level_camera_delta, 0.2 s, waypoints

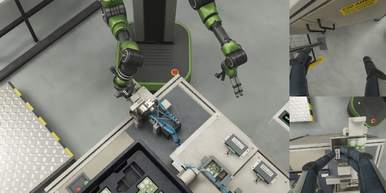R -114 1582 754, 3 100 2, 71 -4 70, 9, tips 0 -13 145, 12 13 146, -12 12 146. L 411 1786 882, 19 91 -37, -41 42 81, 126, tips 0 75 145, 12 -74 147, -12 -74 147. Camera 2380, -2 91 42, 100 2 0

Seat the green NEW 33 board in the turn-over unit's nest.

R498502500500500500491t500510496i500490496m500489495
